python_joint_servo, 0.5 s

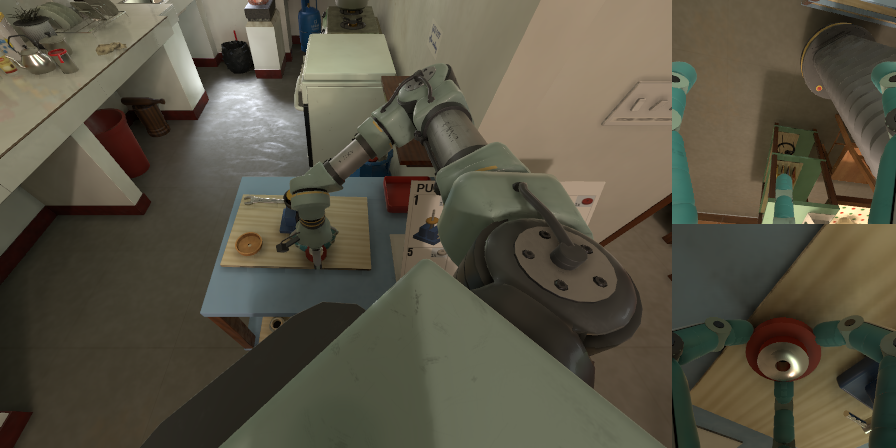R joints 87 47 -126 114 -128 66 -92, 403 -259 32, 0 0 -100, 84 -54 0, 53, tips 0 -35 139, 29 17 137, -30 17 138. L joints 126 47 -101 109 -102 120 -68, 421 231 428, 0 0 -100, 0 -100 0, 142, tips 0 82 147, 71 -41 147, -71 -41 147. Torso joints 498. Base. Head -41 53. Camera 82 -49 665, 45 -40 -80, -66 -75 0
right.servo_j([1.515, 0.826, -2.191, 1.985, -2.238, 1.159, -1.612])
right.gripper.move(0.053)
right.move_thumb(0.000, -0.035, 0.139)
right.move_index(0.029, 0.017, 0.137)
right.move_middle(-0.030, 0.017, 0.138)
left.servo_j([2.201, 0.812, -1.757, 1.908, -1.786, 2.087, -1.191])
left.gripper.move(0.142)
left.move_thumb(0.000, 0.082, 0.147)
left.move_index(0.071, -0.041, 0.147)
left.move_middle(-0.071, -0.041, 0.147)
torso.move(0.498)
base.move(0.000, 0.000, 0.000)
head.move(-0.720, 0.918)

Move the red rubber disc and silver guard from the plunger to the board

right.servo_j([1.489, 0.818, -2.191, 1.965, -2.250, 1.143, -1.605])
right.gripper.move(0.038)
right.move_thumb(0.000, -0.032, 0.138)
right.move_index(0.023, 0.016, 0.136)
right.move_middle(-0.024, 0.014, 0.137)
